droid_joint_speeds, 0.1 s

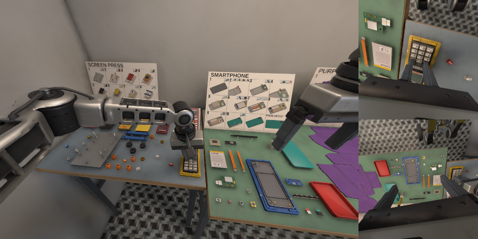R joints 104 73 -70 129 -64 113 -118, 289 -277 250, 0 0 -100, 0 100 0, 110. L joints 90 10 -102 89 93 -68 70, 413 -57 37, -2 -18 -98, 14 97 -18, 25. Torso joints 404. Base. Camera 126 -3 441, 80 -3 -60, -3 -100 0

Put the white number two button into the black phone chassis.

[0.00, 0.00, 0.00, 0.00, 0.00, 0.00, 0.00, 0.00, 0.00, 0.00, 0.00, 0.00, 0.00, 0.00, 0.00, 0.75, 0.000, 0.000, 0.000, 0.00]
